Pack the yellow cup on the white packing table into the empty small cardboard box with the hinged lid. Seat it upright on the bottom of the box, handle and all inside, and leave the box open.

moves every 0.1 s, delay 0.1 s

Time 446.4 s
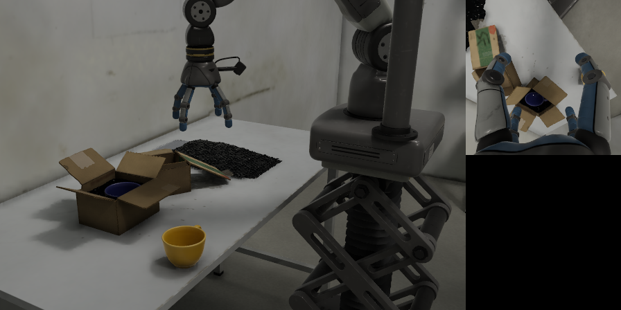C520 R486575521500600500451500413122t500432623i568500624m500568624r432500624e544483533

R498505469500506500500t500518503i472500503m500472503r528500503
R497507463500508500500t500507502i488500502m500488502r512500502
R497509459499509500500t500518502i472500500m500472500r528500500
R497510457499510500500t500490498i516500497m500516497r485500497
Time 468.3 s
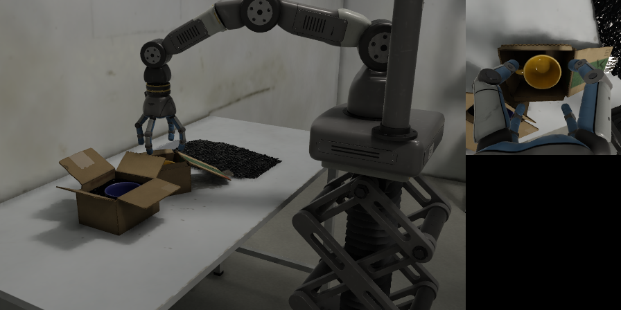C520 R456601561500600500595500468099t500444623i556500623m500556623r444500623e520519551

hold
hold
hold
R503490501t500489500i511500500m500511500r489500500
R505481501t500486501i516500500m500517500r484500500
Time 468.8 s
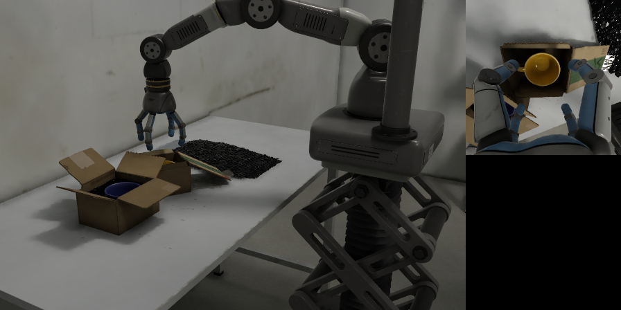C520 R457599560500600500595500468099t500444623i557500623m500556623r443500623e520518551

R505475501
R505474501t500492500
R505475500
R505477500
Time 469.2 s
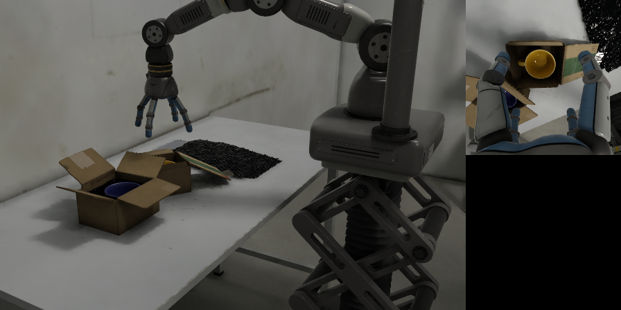C520 R458589561500600500595500468126t500429624i572500623m500573623r428500623e522511551

R505481500
R504485501
R503489501
R502493501
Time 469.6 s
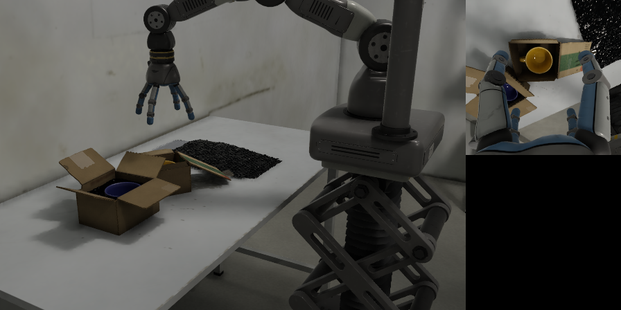C520 R460582561500600500595500468126t500428623i572500623m500573623r428500623e525506551

hold
hold
hold
hold
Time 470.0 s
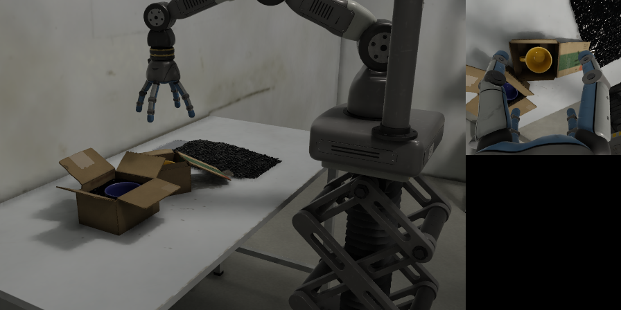C520 R460581561500600500595500468126t500428623i572500623m500573623r428500623e525505551

hold
hold
hold
hold
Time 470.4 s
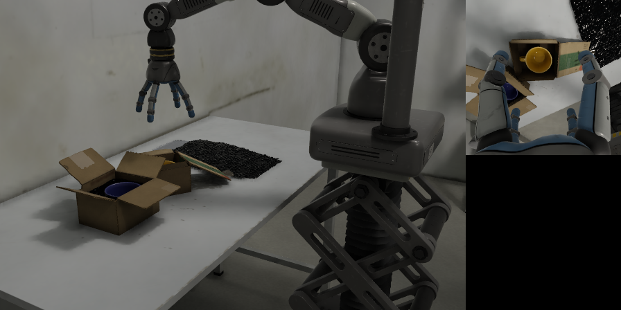C520 R460581561500600500595500468126t500428623i572500623m500573623r428500623e525505551

hold
hold
hold
hold
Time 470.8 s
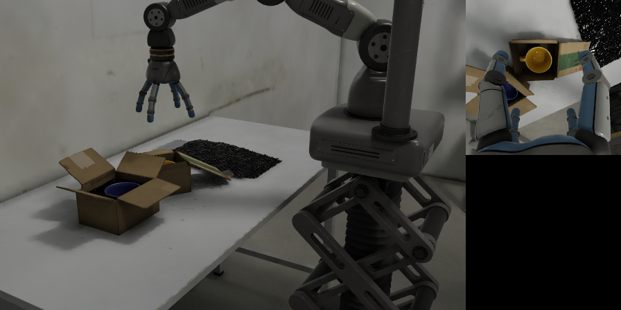C520 R460581561500600500595500468126t500428623i572500623m500573623r428500623e525505551

done
